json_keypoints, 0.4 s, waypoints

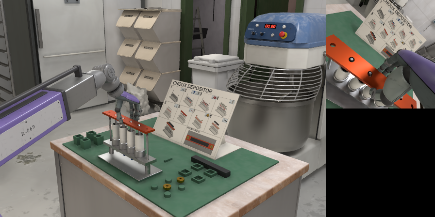R 720 245 1111, 0 0 -100, 100 1 0, 38, tips 15 18 122, 21 72 123, 4 72 123, -13 72 120, -28 66 108. Base. Camera -36 -784 1550, 65 70 -30, 74 -68 0
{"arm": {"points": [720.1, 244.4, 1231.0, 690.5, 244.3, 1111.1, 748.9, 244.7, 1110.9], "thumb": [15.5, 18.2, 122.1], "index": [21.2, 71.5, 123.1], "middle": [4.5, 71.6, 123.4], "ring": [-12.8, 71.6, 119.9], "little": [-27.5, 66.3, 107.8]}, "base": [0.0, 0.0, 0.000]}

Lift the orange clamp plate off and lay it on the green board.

{"arm": {"points": [720.4, 244.6, 1255.9, 698.1, 244.7, 1136.0, 741.9, 244.8, 1135.8], "thumb": [17.4, 45.9, 113.3], "index": [20.3, 55.7, 119.9], "middle": [4.8, 60.7, 120.2], "ring": [-11.8, 65.2, 117.9], "little": [-27.5, 66.1, 107.9]}, "base": [0.0, -0.2, 0.000]}
